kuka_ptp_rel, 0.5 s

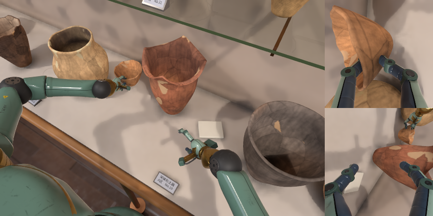R joints 122 75 -117 123 118 -36 -34, 402 -141 884, 33 71 -62, 26 56 78, 51, tips 0 -31 97, 0 31 97. L joints 89 50 -100 95 -155 53 -95, 569 226 771, 78 13 -61, -60 -11 -79, 0, tips 0 4 95, 0 -6 97. Torso joints 235. Camera 142 -245 1434, 48 32 -81, 52 -85 -3

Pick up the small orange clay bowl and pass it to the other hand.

R: PTP_REL {A1 -0.77, A2 -0.09, A3 -0.21, A4 -0.04, A5 0.12, A6 1.47, A7 -0.33}
R: GRIP(51.4)
L: PTP_REL {A1 1.92, A2 17.25, A3 -4.96, A4 24.05, A5 -4.29, A6 -10.25, A7 -9.09}
L: SET_index({index_x 0.0, index_y 0.3, index_z -1.2})
